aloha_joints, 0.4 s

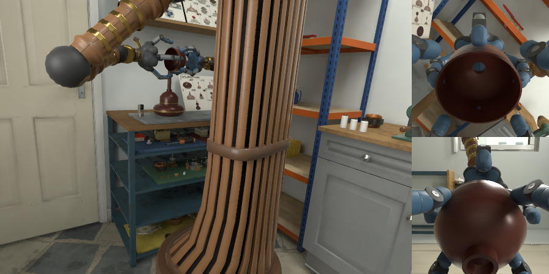R joints 95 54 -116 137 127 -45 -31, 395 -39 1189, 0 100 0, 70 0 71, 108, tips 0 -63 179, 63 0 178, 0 64 179, -64 -1 179. L joints 92 51 -116 137 121 -43 110, 397 5 1193, -1 -100 0, 0 0 100, 138, tips 0 79 179, 79 0 179, 0 -79 179, -79 0 178. Torso joints 442. Base. Camera -639 834 1123, 66 -71 -24, -73 -69 6
[1.599, 0.889, -2.019, 2.396, 2.114, -0.747, 1.923, 0.71, 0.000, 0.079, 0.179, 0.079, 0.000, 0.179, 0.000, -0.079, 0.179, -0.079, 0.000, 0.178, 1.658, 0.951, -2.026, 2.385, 2.223, -0.781, -0.537, 0.55, 0.000, -0.063, 0.179, 0.063, 0.000, 0.178, 0.000, 0.064, 0.179, -0.064, -0.001, 0.179, 0.442, 0.000, 0.000, 0.000]

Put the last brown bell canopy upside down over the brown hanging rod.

[1.557, 0.881, -2.030, 2.404, 2.068, -0.696, 1.952, 0.71, 0.000, 0.079, 0.179, 0.079, 0.000, 0.179, 0.000, -0.079, 0.179, -0.079, 0.000, 0.178, 1.658, 0.951, -2.027, 2.386, 2.223, -0.781, -0.538, 0.47, 0.000, -0.055, 0.178, 0.052, 0.000, 0.177, 0.000, 0.052, 0.177, -0.052, -0.001, 0.177, 0.443, 0.000, 0.000, 0.000]
